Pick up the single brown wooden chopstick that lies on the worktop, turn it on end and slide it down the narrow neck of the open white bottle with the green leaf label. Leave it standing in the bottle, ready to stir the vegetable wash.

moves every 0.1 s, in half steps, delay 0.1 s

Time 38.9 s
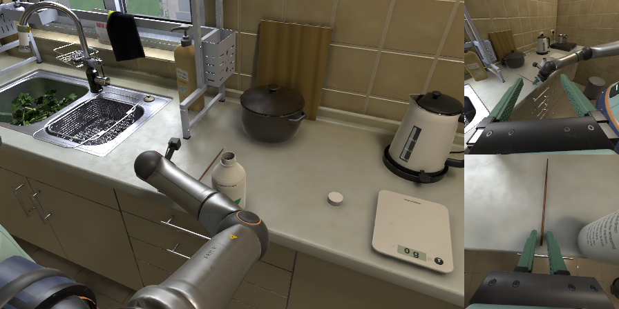C537 R468664423524581554592500460020e503611339 L391586385593524527529494405080e323638343

R500506500
R500506500
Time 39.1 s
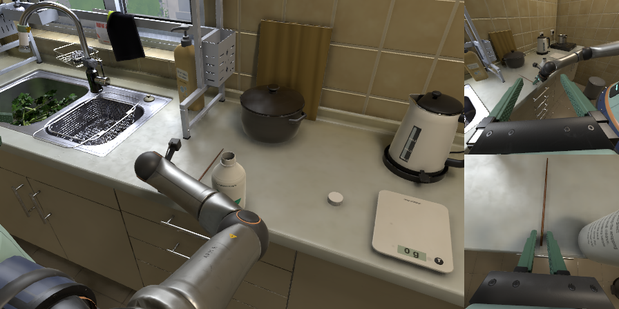C537 R468665423524581554592500460020e503611339 L391586385593524527529494405080e323638343

R500506500
R500500500
hold
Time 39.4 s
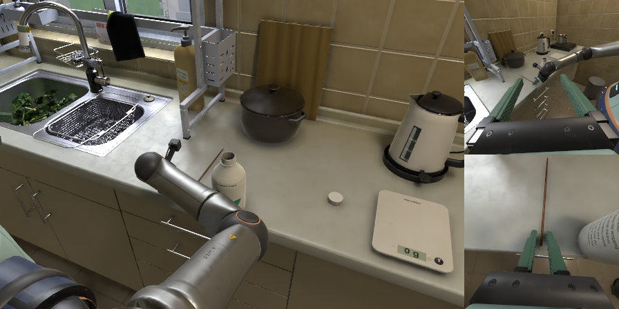C537 R468665423524581554592500460020e503611339 L391586385593524527529494405080e323638343

hold
hold
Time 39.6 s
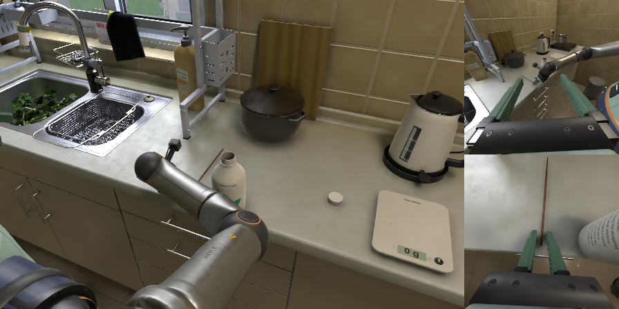C537 R468665423524581554592500460020e503611339 L391586385593524527529494405080e323638343

hold
hold
R500500500500500500480
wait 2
